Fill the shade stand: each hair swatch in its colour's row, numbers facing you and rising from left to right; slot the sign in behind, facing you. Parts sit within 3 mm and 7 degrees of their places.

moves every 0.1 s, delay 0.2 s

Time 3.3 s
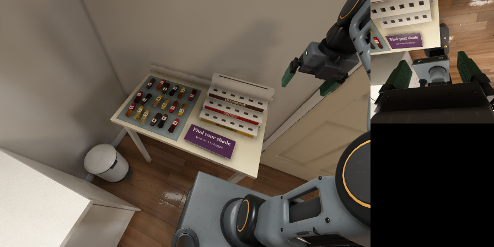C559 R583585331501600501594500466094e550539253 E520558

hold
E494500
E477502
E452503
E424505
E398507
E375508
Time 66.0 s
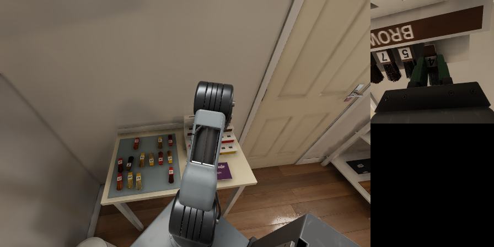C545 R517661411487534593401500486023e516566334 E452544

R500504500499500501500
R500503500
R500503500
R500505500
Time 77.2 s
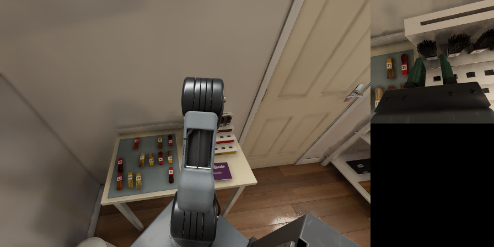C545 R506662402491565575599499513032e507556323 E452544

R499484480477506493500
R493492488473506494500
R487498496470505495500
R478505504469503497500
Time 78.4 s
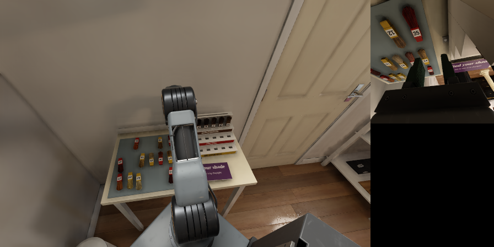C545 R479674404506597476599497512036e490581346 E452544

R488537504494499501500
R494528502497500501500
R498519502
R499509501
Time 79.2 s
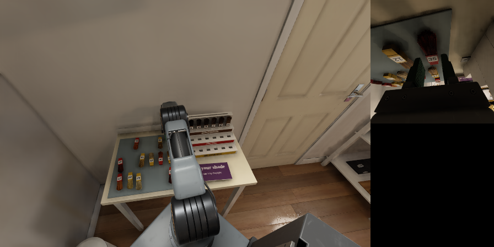C545 R473693406505593465599500514036e486601354 E452544

R500500500500500500500
hold
R500505500
R500510501
R500511501
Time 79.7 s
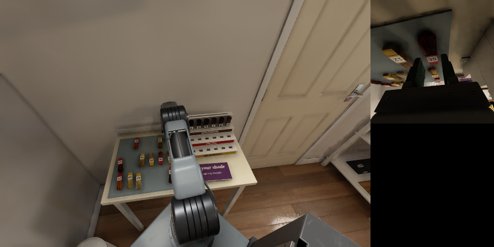C545 R473693406505593465599500515036e486602354 E452544

R500508500499500500478
R500504500
R500502500
R500501500
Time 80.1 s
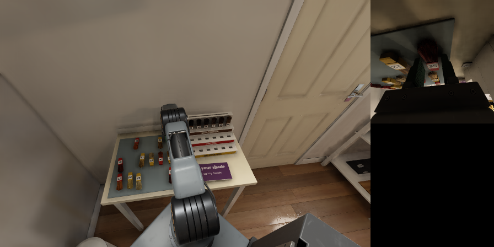C545 R472697407505593464599500515035e486606355 E452544

hold
hold
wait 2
R500489500
R501477497
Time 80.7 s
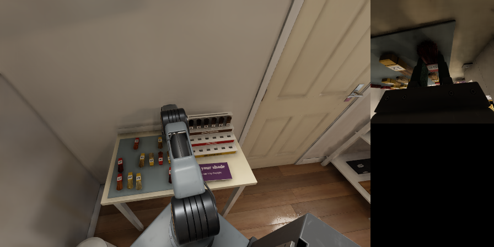C545 R472698407505593464599500515023e486606355 E452544

R508466486501501499500
R516460475
R527460467501503498500
R536466462501504497500
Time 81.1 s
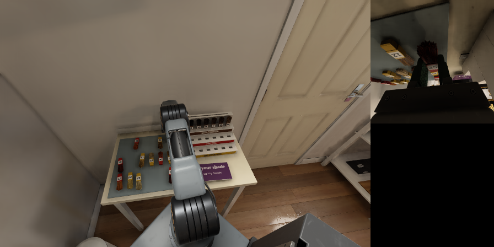C545 R475687402506594465599499514023e488590350 E452544

R543475460502505496500
R548483460504506496500
R550490461506506496500
R551495461507506495500
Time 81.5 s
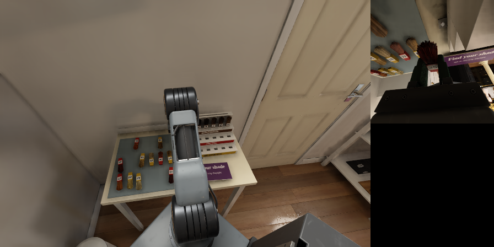C545 R492673386507595468600495507023e497568337 E452544

R553500463510506495500
R555505467513505495500
R558508474519504495500
R559510484525503495500
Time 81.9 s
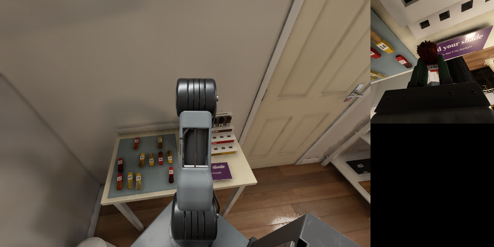C545 R515672370511598481599489497023e507557324 E452544

R556508501531500496500
R552504518535497498500
R545498534537495500500
R539492544538493502500
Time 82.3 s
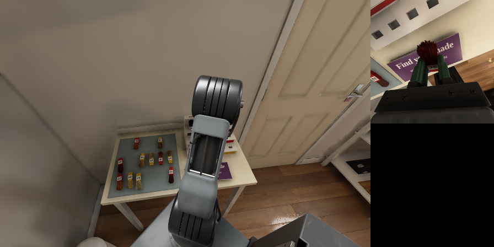C545 R540676366515597521599487489023e519555317 E452544

R535486550539490504500
R533483552540487504500
R527486548537487505500
R521492541531487505500
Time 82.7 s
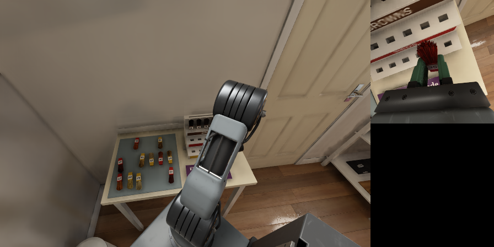C545 R556672386505570572600496497023e534563321 E452544

R513501530521490503500
R506508520512495502500
R502507511506498501500
hold
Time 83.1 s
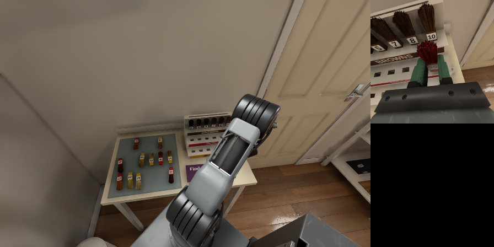C545 R563670401488537592599500513023e545577328 E452544

hold
hold
R501501501
R501503501501500500500
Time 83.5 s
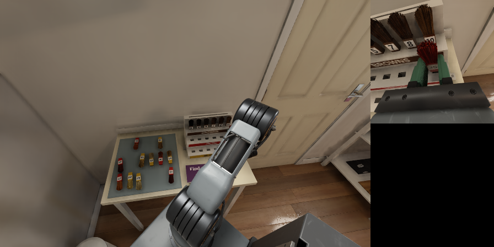C545 R564671403487534593599500514023e546578329 E452544

R500504501
R500503501
R500503501
R500505500
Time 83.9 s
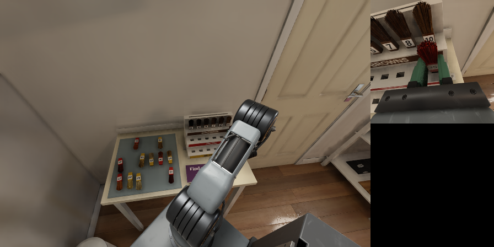C545 R564673404487533593599500514023e547580330 E452544

R500506500
R500506501
R500505501
R500505501
